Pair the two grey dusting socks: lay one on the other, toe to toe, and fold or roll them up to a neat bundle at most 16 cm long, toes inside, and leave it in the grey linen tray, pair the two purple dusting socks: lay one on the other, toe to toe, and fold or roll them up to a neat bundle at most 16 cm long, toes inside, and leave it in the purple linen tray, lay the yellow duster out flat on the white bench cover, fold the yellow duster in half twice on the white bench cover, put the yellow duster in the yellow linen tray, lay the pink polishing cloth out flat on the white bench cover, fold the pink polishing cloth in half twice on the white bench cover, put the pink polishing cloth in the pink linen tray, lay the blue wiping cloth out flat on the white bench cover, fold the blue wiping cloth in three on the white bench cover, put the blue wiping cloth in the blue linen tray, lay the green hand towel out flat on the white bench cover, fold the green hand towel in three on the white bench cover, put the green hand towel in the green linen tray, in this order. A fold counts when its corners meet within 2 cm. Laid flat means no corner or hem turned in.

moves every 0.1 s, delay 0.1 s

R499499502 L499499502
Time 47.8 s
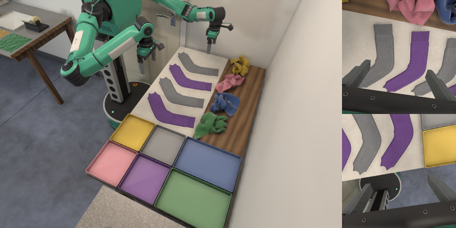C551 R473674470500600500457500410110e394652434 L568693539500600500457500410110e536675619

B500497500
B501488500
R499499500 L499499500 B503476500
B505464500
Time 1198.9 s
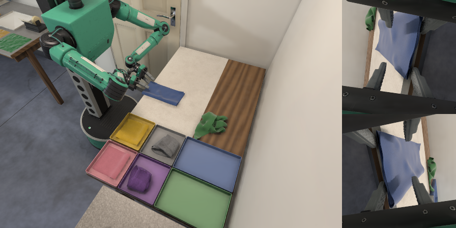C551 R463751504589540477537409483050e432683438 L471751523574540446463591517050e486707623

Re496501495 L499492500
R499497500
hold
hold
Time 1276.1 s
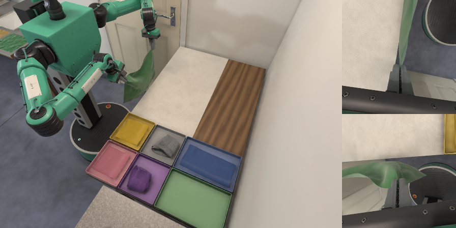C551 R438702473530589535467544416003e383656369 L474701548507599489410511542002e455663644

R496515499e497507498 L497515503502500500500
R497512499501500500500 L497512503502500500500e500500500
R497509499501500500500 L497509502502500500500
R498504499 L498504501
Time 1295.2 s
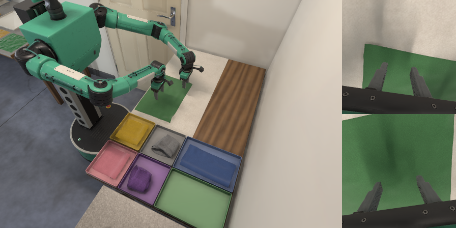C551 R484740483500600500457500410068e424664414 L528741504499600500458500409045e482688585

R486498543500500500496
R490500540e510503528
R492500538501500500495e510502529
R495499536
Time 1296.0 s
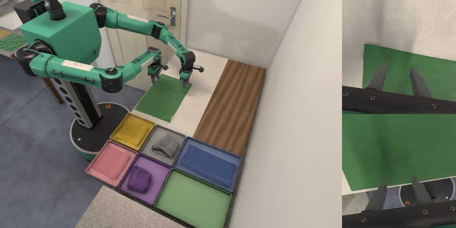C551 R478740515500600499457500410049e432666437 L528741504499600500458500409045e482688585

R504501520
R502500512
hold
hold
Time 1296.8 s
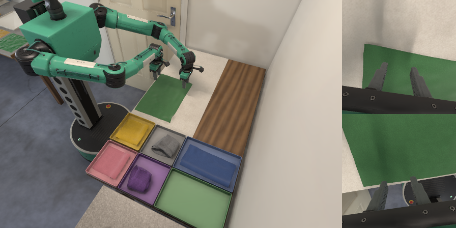C551 R480741524500600500457500410045e433668446 L528741504499600500458500409045e482688585

B500524500
B500539499
B499545500
B499542500
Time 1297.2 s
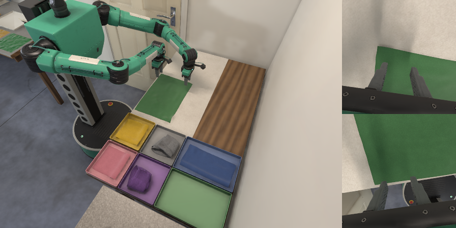C551 R484741534500600500457500410045e437668454 L533741513500600501458500409045e486688593

L498498499 B500530500
hold
R498498494501500499500
hold
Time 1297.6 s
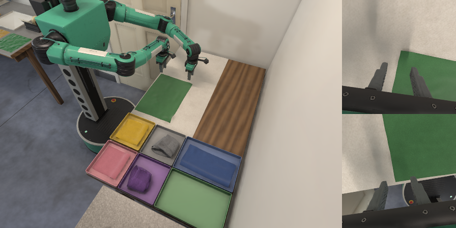C551 R489741543500600500457500410045e442668464 L537741523499600500458500409045e491688603

hold
hold
hold
hold
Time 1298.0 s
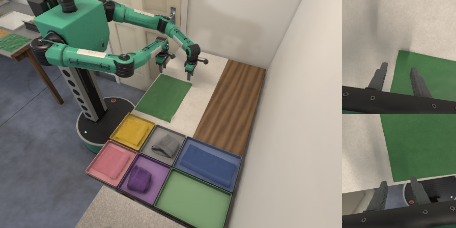C551 R489741543501600500457500410045e442668464 L537741523499600500458500409045e491688604

hold
R499504500 L498503499
R500510502 L498509500
R501515503 L497516499
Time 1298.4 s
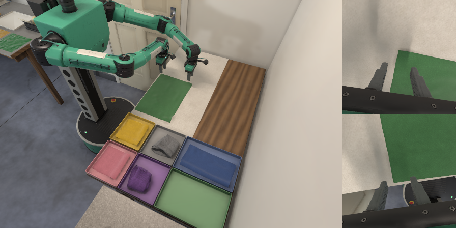C551 R489743543501600500457500410045e442669465 L537743523499600500458500409045e491689604

R500517502 L498518497
R499519502500499501500 L497520497
R500518501 L498519498500500499500
R500516502500500500500 L498517498
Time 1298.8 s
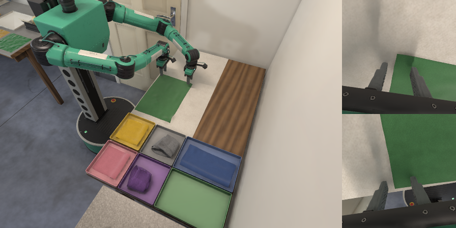C551 R490750544499600500458500409045e441673467 L536750522499600500458500409045e490692603

R499512501500500499494 L498513498499501499494
R498506499 L497507498
R498501497501500500489 L498501497501500500493
R498500496 L498501497
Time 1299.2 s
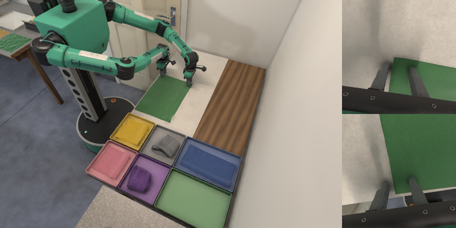C551 R489754544500600500458500409033e441676468 L536755521500600500457500410033e489694601

R498500496500500500494 L498501496501500500493
R497500496 L497501496
R497500496 L497501497
hold
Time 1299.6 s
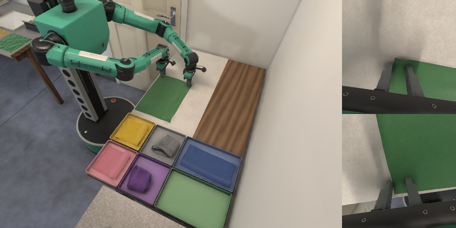C551 R489755543500600500458500409027e441676467 L536754520500600500457500410027e489694601

L497501498
hold
hold
R498500497500500500493 L498501498500500500494
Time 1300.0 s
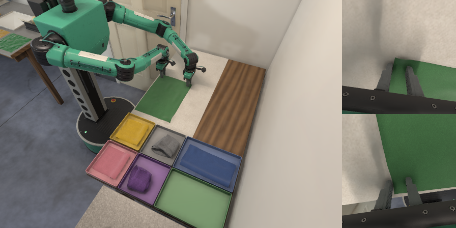C551 R489755543500600500458500409027e441676466 L535754520500600500457500410026e489694600

R498500496500500500490e500498498 L497501496500500500490
R497500495500500500493 L497501496
R497500496500500500492 L497501496500500500493
R497500496 L497501496
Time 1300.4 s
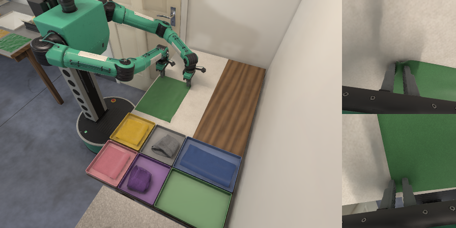C551 R488754541500600500458500409008e441675465 L535754518500600500457500410009e489695599

R497500496500500500495 L497501496500500500495
R497500496 L496501496
R497500496 L496501496
L497501497
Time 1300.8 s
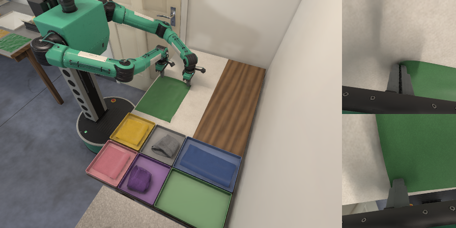C551 R488754540500600500458500409000e440675464 L534754517501600500457500410003e489695599

hold
L498501499500500500490
hold
R499500499501500499510
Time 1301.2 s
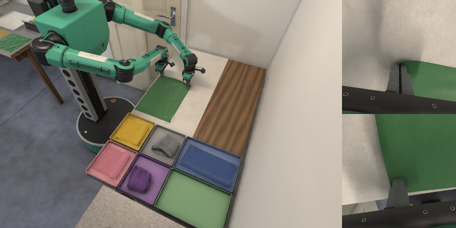C551 R487754540500600500458500409000e440675463 L534754517501600500457500410002e489695599

R499500500507500497500
R500499502513500494522
R501498504516500492500
R501498505515500493513
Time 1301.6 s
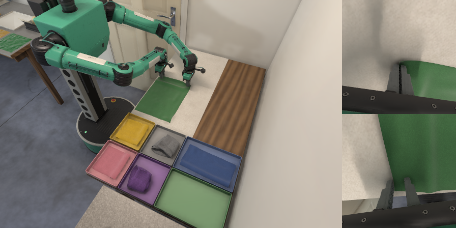C551 R488754541506599512458513410022e439677458 L534754517501600500457500410002e489695599

R502498507510500496500e496506489 L499501499
R502500506502500499504
R502503507493500503500
R501504505486500506500
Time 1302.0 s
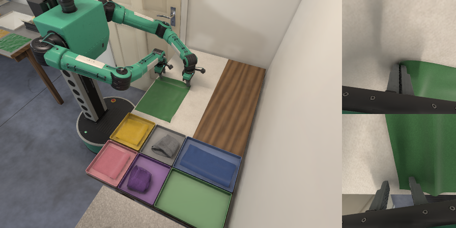C551 R489753543508598518459520411039e438678455 L534754517501600500457500410002e489695599

R501505504484500508500
R500504502484500508494
R499502499489500505500
R498500497494500502488
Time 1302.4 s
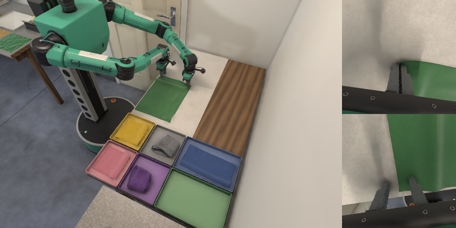C551 R489755544498600498458497409033e441676468 L534754517500600500457500410002e489695598

R497499496
R497500496499500500494
R497500496499500500500
R497500496498500501500
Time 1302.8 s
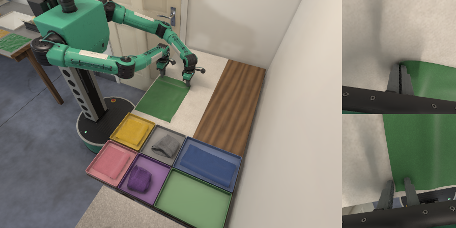C551 R489755543497600495458494409021e441675470 L534754517500600500457500410002e489695598

hold
R498500498499500500497
R499500499500500500496
hold
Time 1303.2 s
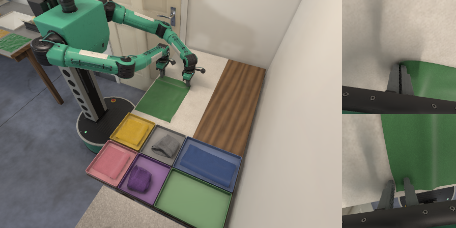C551 R488755542497600493458493410018e441675470 L534754517500600500457500410002e489695598

R499500499500500500503
hold
R499499500
R500496500
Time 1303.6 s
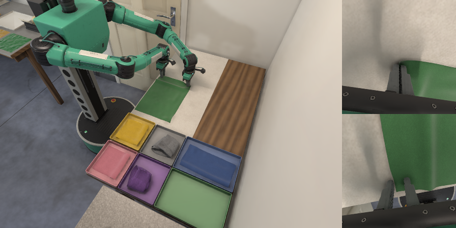C551 R488755542497600493458493410021e441675470 L534754517500600500457500410002e489695598

R500492500501500500521
R500492499502500499500
R499496497503500498509
R498501497
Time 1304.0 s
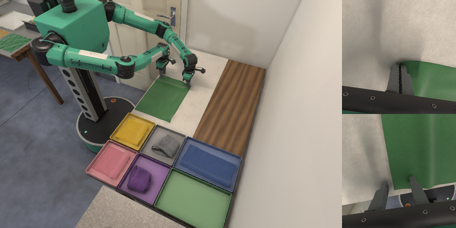C551 R488752542498600496458495409050e441674467 L534754517500600500457500410002e489695598

R498504498
R499505499501500500500
R499504499501500500494e500501501
R498502498
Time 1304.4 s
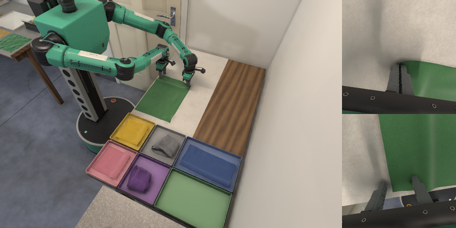C551 R488755541498600497458497409044e441675467 L534754517500600500457500410002e489695598

R498500497500500500494
R497499496499500500500
R497500496499500500493
R497500496
